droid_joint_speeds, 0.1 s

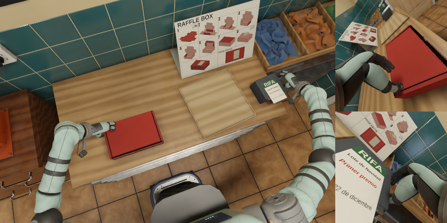R joints 16 67 -7 52 117 -41 -38, 493 -664 60, 31 -1 -95, 95 -3 31, 30, tips 7 18 104, 16 61 105, 3 61 105. L joints 48 56 -36 89 120 -86 -20, 504 214 133, 0 0 -100, -24 97 0, 38, tips 13 -14 104, 17 -65 105, 4 -65 105. Torso joints 309. Base. Camera 251 32 1010, 28 -10 -95, -33 -94 1

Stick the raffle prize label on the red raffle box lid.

[-0.12, 0.25, -0.45, 0.40, -0.08, 0.46, 0.41, 0.61, 0.019, -0.003, 0.001, 0.000, 0.000, 0.000, 0.000, 0.000, 0.000, -0.01, -0.03, -0.01, -0.02, -0.03, 0.01, -0.01, 0.52, 0.000, 0.000, 0.000, 0.000, 0.000, 0.000, 0.000, 0.000, 0.000, 0.011, 0.000, 0.000, 0.00]
